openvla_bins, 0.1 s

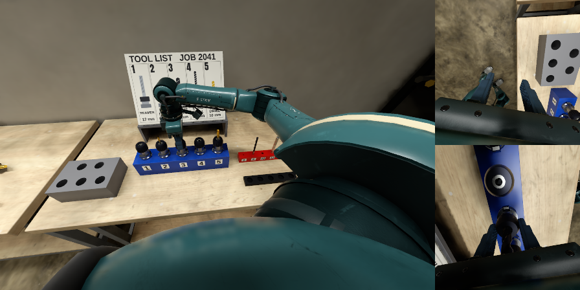R -148 -11 571, 0 70 71, 18 70 -69, 40. L -502 132 282, 0 70 72, 17 -71 69, 50. Base. Head -40 46. Camera 1346, 0 -70 -72

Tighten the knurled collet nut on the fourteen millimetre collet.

128 128 128 128 128 128 125 128 128 128 128 128 128 116 128 128 128 128 128
